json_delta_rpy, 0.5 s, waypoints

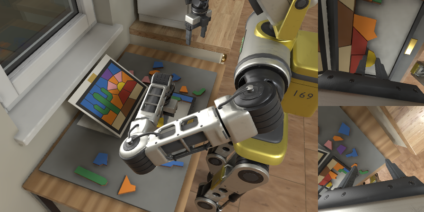R 300 -329 201, 0 0 -100, -50 -87 0, 81. L 327 52 53, 0 0 -100, -100 1 0, 25. Base. Camera 132 637 839, 22 -63 -75, -94 -33 0

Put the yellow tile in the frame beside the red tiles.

{"right": {"position": {"x": 0.0, "y": 0.1, "z": 0.0}, "rotation": {"roll": -0.1, "pitch": -0.2, "yaw": -0.3}}, "left": {"position": {"x": 1.2, "y": -0.2, "z": -5.7}, "rotation": {"roll": 0.3, "pitch": 0.1, "yaw": 0.0}, "grip": 0.20}, "base": {"forward": -1.0, "left": 0.0, "turn_left": 0.0}}
